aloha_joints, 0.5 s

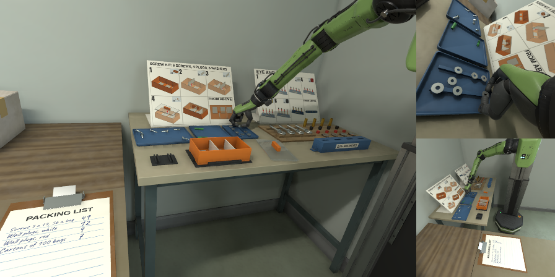R joints -52 74 74 -1 84, 246 -635 809, -5 -11 -99, 95 -31 -2, 4, tips 18 32 106, 18 59 108, 6 44 68, -10 42 61. Torso joints 773. Base. Camera 608 359 1156, -20 -91 -37, -98 17 11
[-0.906, 1.284, 1.298, -0.011, 1.461, 0.05, 0.018, 0.032, 0.106, 0.018, 0.059, 0.108, 0.006, 0.044, 0.068, -0.010, 0.042, 0.061, 0.773, 0.000, 0.000, 0.000]

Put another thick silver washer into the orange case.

[-1.036, 1.489, 1.719, -0.674, 1.514, 0.00, 0.018, 0.037, 0.104, 0.020, 0.053, 0.105, 0.006, 0.044, 0.064, -0.010, 0.043, 0.057, 0.774, 0.000, 0.000, -0.001]
